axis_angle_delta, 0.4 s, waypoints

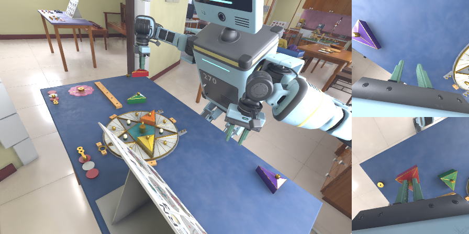R 361 -359 129, 0 0 -100, 19 98 0, 13. L 382 307 109, 0 0 -100, 49 -87 0, 34. Base. Camera 865 481 495, -58 -57 -58, -76 63 14

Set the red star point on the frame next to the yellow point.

right position: -0.1 0.1 0.0; rotation: -0.08 0.18 0.98 0.5; gripper: 0.0
left position: 0.0 0.0 0.0; rotation: 0.02 0.99 -0.12 0.3
base: 3.1 1.2 0.0
